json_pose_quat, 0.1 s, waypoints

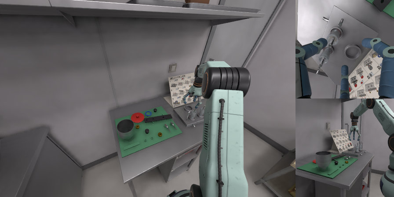R 393 -421 180, -3 0 -100, 98 -20 -3, 79, tips 0 -48 147, 41 23 146, -41 24 146. Base. Camera 48 167 665, 70 -39 -60, -49 -87 0
{"arm": {"position": [0.393, -0.421, 0.180], "rotation": [0.009, -0.774, -0.633, 0.010], "gripper": 0.079, "thumb": [0.000, -0.048, 0.147], "index": [0.041, 0.023, 0.146], "middle": [-0.041, 0.024, 0.146]}, "base": [0.000, 0.000, 0.000]}

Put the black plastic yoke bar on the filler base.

{"arm": {"position": [0.415, -0.386, 0.184], "rotation": [0.001, -0.780, -0.626, 0.002], "thumb": [0.000, -0.047, 0.146], "index": [0.042, 0.024, 0.146]}}
